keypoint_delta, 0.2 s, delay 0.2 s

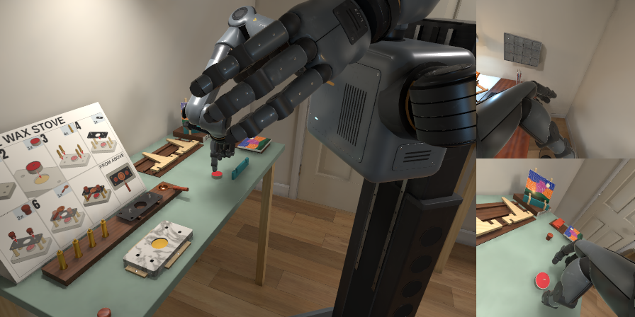R -49 501 969, -8 100 4, 31 -1 95, 38, tips 17 9 123, 27 83 125, 6 44 75, -13 40 67. L -4 78 315, -78 61 14, 22 5 97, 96, tips 17 13 122, 29 -106 123, 6 -107 125, -18 -107 121. Base. Camera 563, 1 45 89, 100 -3 0

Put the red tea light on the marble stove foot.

R501502504502500506499499498t500500500i500499500m500501500r500500500 L500500499499501501499501501t500500500i500500500m500500500r500500500 B500500500
